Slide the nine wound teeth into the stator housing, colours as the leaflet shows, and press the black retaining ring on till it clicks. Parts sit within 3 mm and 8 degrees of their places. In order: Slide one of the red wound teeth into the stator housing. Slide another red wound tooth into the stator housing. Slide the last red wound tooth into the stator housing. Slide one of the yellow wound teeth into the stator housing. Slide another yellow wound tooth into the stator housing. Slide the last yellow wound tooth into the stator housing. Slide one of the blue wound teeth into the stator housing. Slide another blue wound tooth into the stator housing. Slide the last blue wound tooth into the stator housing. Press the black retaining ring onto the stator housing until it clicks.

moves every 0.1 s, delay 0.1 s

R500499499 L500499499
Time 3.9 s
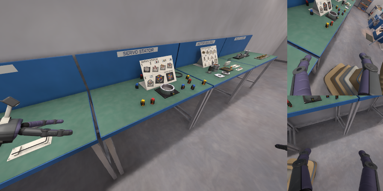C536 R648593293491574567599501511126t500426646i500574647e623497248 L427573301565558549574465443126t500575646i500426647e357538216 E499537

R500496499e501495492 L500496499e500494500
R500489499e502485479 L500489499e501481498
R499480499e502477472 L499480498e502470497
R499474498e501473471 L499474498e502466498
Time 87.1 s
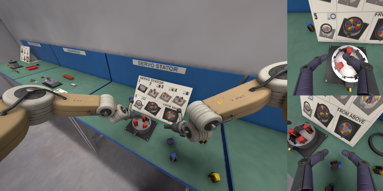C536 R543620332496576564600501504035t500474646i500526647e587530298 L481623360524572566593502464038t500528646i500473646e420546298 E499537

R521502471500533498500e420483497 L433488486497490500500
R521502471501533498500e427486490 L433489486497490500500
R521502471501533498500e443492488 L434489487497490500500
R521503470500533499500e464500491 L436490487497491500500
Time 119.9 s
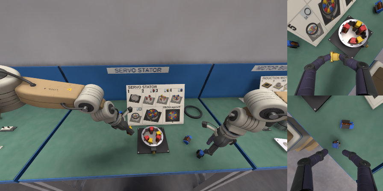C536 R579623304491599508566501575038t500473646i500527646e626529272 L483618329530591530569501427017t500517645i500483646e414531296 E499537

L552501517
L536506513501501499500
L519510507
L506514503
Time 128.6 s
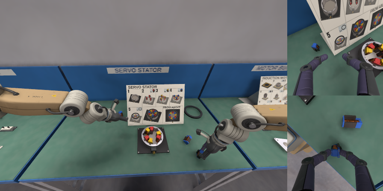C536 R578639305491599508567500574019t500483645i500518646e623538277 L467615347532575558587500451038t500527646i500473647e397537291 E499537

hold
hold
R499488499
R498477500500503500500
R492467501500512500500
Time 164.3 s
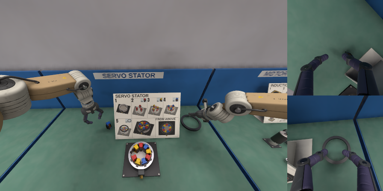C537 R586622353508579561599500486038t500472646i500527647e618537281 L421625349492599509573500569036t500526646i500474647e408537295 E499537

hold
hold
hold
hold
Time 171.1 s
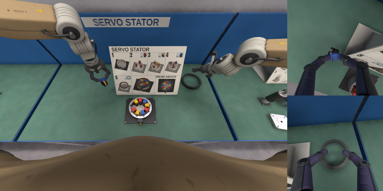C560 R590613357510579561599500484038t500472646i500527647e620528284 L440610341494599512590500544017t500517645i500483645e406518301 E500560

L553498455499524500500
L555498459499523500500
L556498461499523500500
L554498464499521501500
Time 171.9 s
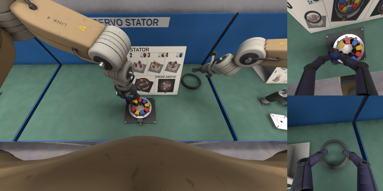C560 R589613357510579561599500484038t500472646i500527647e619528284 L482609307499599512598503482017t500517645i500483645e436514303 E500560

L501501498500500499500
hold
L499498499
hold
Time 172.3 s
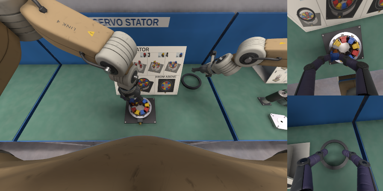C560 R589613357510579561599500484038t500472646i500527647e619528284 L485611305500599512598503482017t500517645i500483645e439514303 E500560

hold
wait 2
L499499499
hold
hold
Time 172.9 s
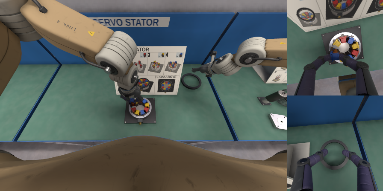C560 R589613357510579561599500484038t500472646i500527647e619528284 L485611305500599512598502482017t500517645i500483645e440514303 E500560

L499498499
L499503499
L499512500500501500500
L498514500
hold
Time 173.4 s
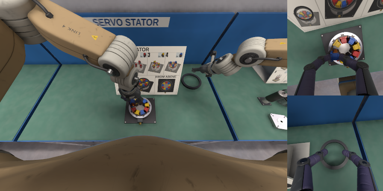C560 R589613357510579561599500484038t500472646i500527647e619528284 L485613306500599512598503481017t500517645i500483645e440516303 E500560

L499500499
hold
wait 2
L499498499500501499500
L499500499
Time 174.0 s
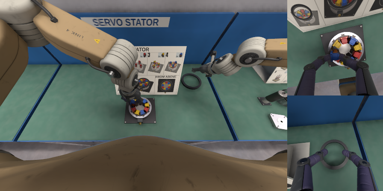C560 R589613357510579561599500484038t500472646i500527647e619528284 L485615306500599512598503481017t500517645i500483645e440518304 E500560

L499502499
L499503499
L499504499
L499504499
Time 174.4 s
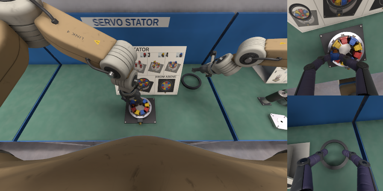C560 R589613357510579561599500484038t500472646i500527647e619528284 L485617306501599512598502480017t500517645i500483645e440519304 E500560

L499504499
L499504498
L499504498
L499504499
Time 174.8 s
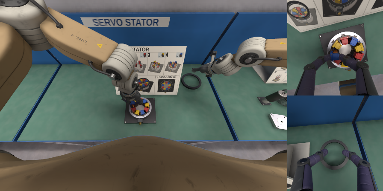C560 R589613357510579561599500484038t500472646i500527647e619528284 L485619306501599512598502480017t500517645i500483645e440520304 E500560

L499504499
L499504499
L499504499
L499504499
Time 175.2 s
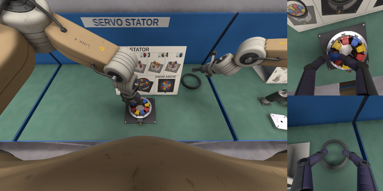C560 R589613357510579561599500484038t500472646i500527647e619528284 L485621306501599512598502480017t500517645i500483645e441522304 E500560

L499504499
L499504499
L499504499
L499504499
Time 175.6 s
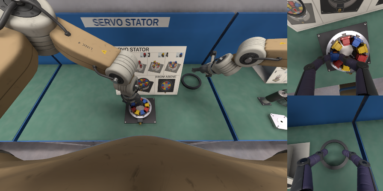C560 R589613357510579561599500484038t500472646i500527647e619528284 L485624306500599512598502480017t500517645i500483645e441524305 E500560

L500504499
L500503498
hold
L499499499
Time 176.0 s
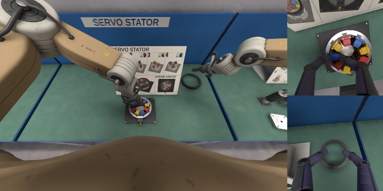C560 R589613357510579561599500484038t500472646i500527647e619528284 L485626306500599512598502480017t500516645i500483645e442526305 E500560

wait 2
L499499499t500484494i500525489
Lt500499500i500501500
Lt500502500i500498500
Lt500504500i500497500
Lt500507500i500493500
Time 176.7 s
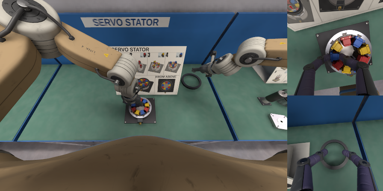C560 R589613357510579561599500484038t500472646i500527647e619528284 L485626306501599512598502480020t500518645i500481646e441526305 E500560

Lt500508500i500492500
Li500494500
Lt500502500i500498500
Lt500501501
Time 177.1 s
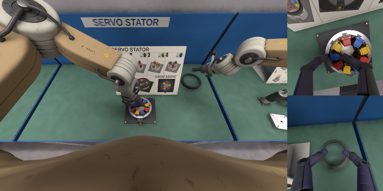C560 R589613357510579561599500484038t500472646i500527647e619528284 L485626306501599512598502480037t500527645i500473646e441526305 E500560

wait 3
R497506492t500488500i500513500 L499489499
R495515487t500476500i500525500 L497479500
R496523491t500467500i500534500 L489476504502499500500
R498527499t500464500i500534500 L477477511505499499500
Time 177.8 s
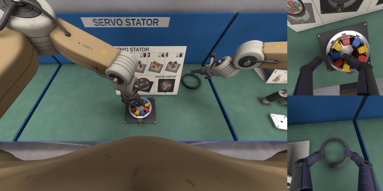C560 R589615355510579561599500484051t500465646i500533647e620530284 L485624306501599512598502480038t500528646i500473646e440523304 E500560

R500523504t500477500i500525499 L461480519510500498500
R500515505 L448483526514500497500
R499506503 L442487527517500496500e441490493
L440488528518500496500e438496488
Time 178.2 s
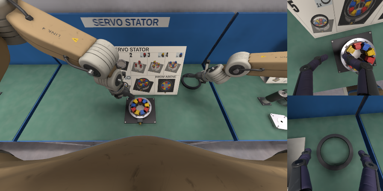C560 R588626356510579560599500484126t500426646i500574647e617535286 L471615314503597524598501481038t500528646i500473646e425516304 E500560

L442489528518500497500e434502482
R500499498 L442490528518500497500e427511473
L442490529518500496500e418527460
L443491528518500496500e418536446
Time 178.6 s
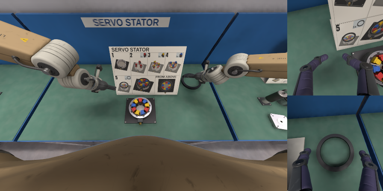C560 R589627356510579561599500484126t500426646i500575647e618536286 L447610327509587548598500481038t500528646i500473646e397517297 E500560

L448492524514499498500
L459492519509499499500
L480495510504500499500
L494497503
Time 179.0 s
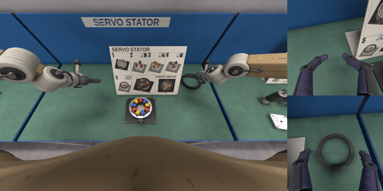C560 R589626356510579561599500484126t500426646i500575647e619536286 L427607338512576563598500482038t500528646i500473646e372527277 E500560

hold
hold
hold
hold
L501499499
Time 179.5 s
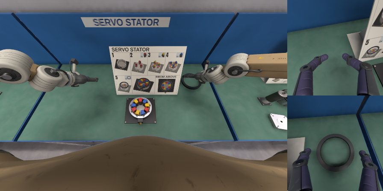C560 R589627356510579561599500484126t500426646i500575647e618536286 L425606339512576564598500481038t500528646i500473646e369528275 E500560

R501499499 L502499499
hold
hold
hold
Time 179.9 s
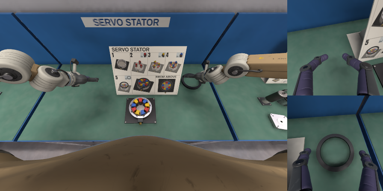C560 R589627356510579561599500484126t500426646i500575647e618536286 L426606339512576564598500482038t500528646i500473646e370528275 E500560

Rt500498499i500501499
Rt500491495i500509496
Rt500482488i500519489
Rt500477483i500524485
Rt500482485i500519486
hold
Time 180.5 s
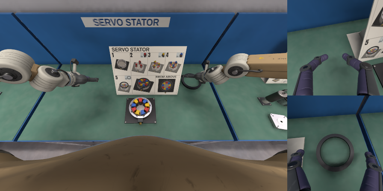C560 R589627356510579561599500484126t500408635i500591637e618536286 L426606339512576564598500481038t500528646i500473646e370528275 E500560

Rt500497497
hold
hold
R502510502t500505504i500494503
R502522506
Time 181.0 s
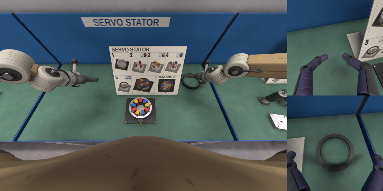C560 R589627356510579561599500484126t500398626i500601629e618536286 L426606339512576564598500481038t500528646i500473646e370528275 E500560

R502527507t500505504i500494503e492523504 L500499499
R502523506i500499500e494521502
R502519504t500507504i500489506
R501512502t500503503i500500501
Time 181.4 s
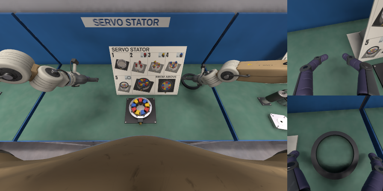C560 R590637359510579560599500484126t500404631i500593634e616544288 L426606339512576564598500481038t500528646i500473646e370528275 E500560

R500506500t500504503i500491505
Rt500499500i500504497
hold
hold
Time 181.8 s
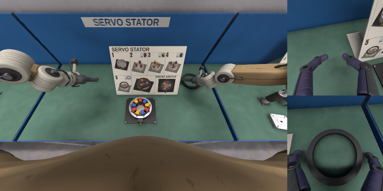C560 R590641360510579561599500484126t500408634i500587638e614546288 L426606339512576564598500481038t500528646i500473646e370528275 E500560

Rt500505504i500496504
Rt500511508i500489508
Rt500511508i500489508
Rt500511507i500488508
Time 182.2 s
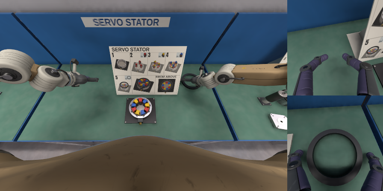C560 R590641360510579561599500484126t500410636i500589637e614546288 L426606339512576564598500481038t500528646i500473646e370528275 E500560

Rt500510505i500488505
Rt500505502i500487503
Rt500501500i500491503
Rt500508503i500483506
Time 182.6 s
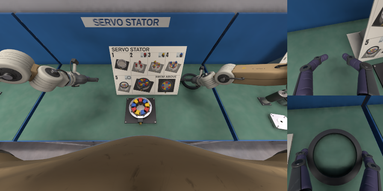C560 R590640360510579561599500484126t500420643i500578644e614546288 L426606339512576564598500481038t500528646i500473646e370528275 E500560

Rt500516506i500476508
hold
Rt500522508i500471508
Ri500471507
hold
R500498499
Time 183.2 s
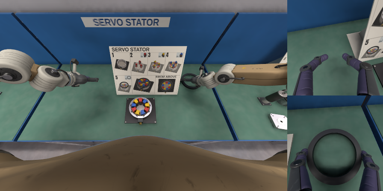C560 R590640360510579561599500484126t500420643i500576645e614546288 L426606339512576564598500481038t500528646i500473646e370528275 E500560

R501488499
R501476498500499500500
R502461490500497500500
R503452478500494500500
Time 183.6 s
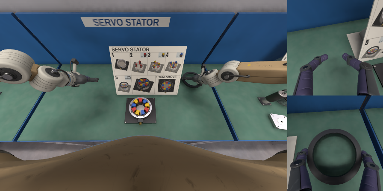C560 R590636360510579561599500484126t500421644i500576645e616543287 L426606339512576564598500481038t500528646i500473646e370528275 E500560

R506458461500490500500
R508469446500486499500
R506483436500484499500
R500493433500484500500
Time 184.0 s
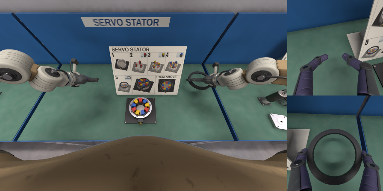C560 R592619342500579562600499500126t500421644i500576645e630534273 L426606339512575564598500481038t500528646i500473646e369528275 E500560

R485498438499484501500
R468499446499484500500
R451499457500483500500
R441500469500483500500
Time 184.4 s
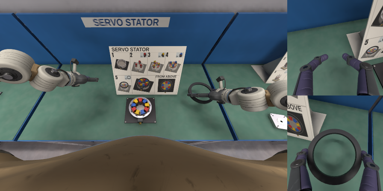C560 R583618319487579560597499523126t500421644i500576645e639536254 L426606339512576564598500481038t500528646i500473646e369528276 E500560

R436499480499484500500
R434499486499484500500
R434499489500484500500
R434499490500484501500e449497562
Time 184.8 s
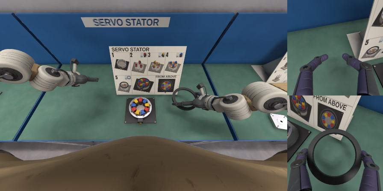C560 R557619311474579555590499544126t500421644i500576645e631539270 L426606339512576564598500482038t500528646i500473646e370528276 E500560

R433498490500484501500e438491561
R435498491500484500500e431490551
R433498490500484500500
R433499491500484500500
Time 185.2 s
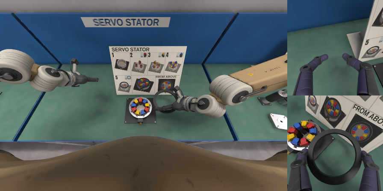C560 R529619308461579548577499564126t500421644i500576645e607537294 L426606339512576564598500482038t500528646i500473646e370528275 E500560

R435499491500486500500
R440500490500489500500
R451503491500493500500
R468505494e467504503
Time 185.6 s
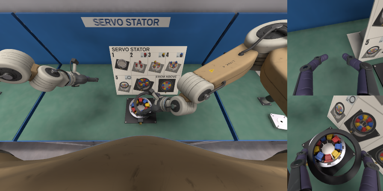C560 R503619304454579540565499576126t500421644i500576645e580537304 L426606339512576564598500482038t500528646i500473646e370528275 E500560

R485503496500499500500
hold
R501499498
hold
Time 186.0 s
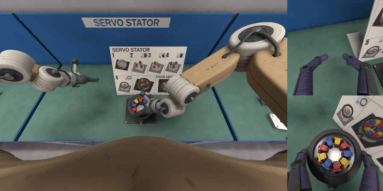C560 R497622304454579539563499577126t500421644i500576645e570538305 L426607339512576564598500482038t500528646i500473646e370528276 E500560

hold
R501500500500500501500
R501501500i500472507
R502502499500500501500
R501501498500499501500
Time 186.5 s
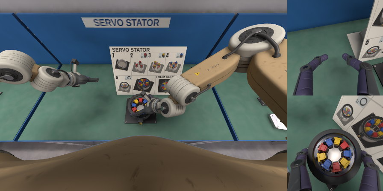C560 R497622304453579539563499577126t500421644i500576645e571539305 L426607339512576564598500482038t500528646i500473646e370528275 E500560

R501502499
R501503499500500501500
R501504499
R501504499
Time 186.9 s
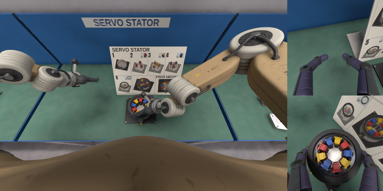C560 R497624304452579539563500578126t500421644i500576645e573541305 L426607339512576564598500481038t500528646i500473646e370528275 E500560

R501504498
R501504498
R501503499
R501503499
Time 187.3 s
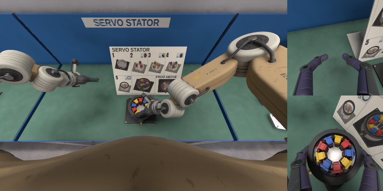C560 R497626304452578539563500578126t500421644i500576645e574543304 L426607339512576564598500481038t500528646i500473646e370528275 E500560

R501504499
R501504499
R501504499
R501503499
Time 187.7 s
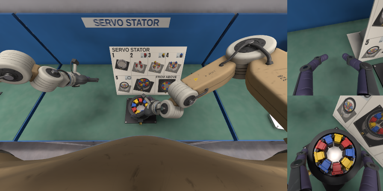C560 R497628304452578539563500578126t500421644i500576645e574545304 L426607339512576564598500481038t500528646i500473646e370528275 E500560

R501501499
hold
hold
R501501499t500533508i500456507
R501503499t500545508i500439504
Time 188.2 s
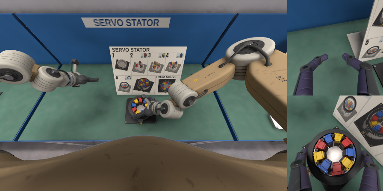C560 R497629304451578539563501578126t500421644i500576645e575546304 L426607339512576564598500481038t500528646i500473646e370528276 E500560

R501505499t500546507i500437503
R501507499t500545507
R501509499i500436503
R502511499t500543507i500433502
